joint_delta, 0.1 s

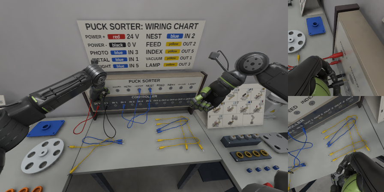R joints 121 90 -95 117 118 -89 106, 351 -298 330, -4 87 -49, 37 -44 -82, 14, tips 17 27 106, 17 67 108, 7 43 74, -10 40 66, -21 40 59. L joints 91 14 -80 72 59 -92 149, 647 47 253, 44 -46 -77, -20 -88 42, 1, tips 18 -34 107, 19 -56 109, 7 -45 63, -10 -43 56, -22 -42 51. Torso joints 474. Base. Head -17 36. Camera 107 -28 609, 77 -24 -59, -29 -96 0

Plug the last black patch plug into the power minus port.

R500500500500500500500501t500499500i500500500m500500499r500500500l500500500 L500500500500500500500499t500492496i502509494m500500500r500500500l500500500 B500500500
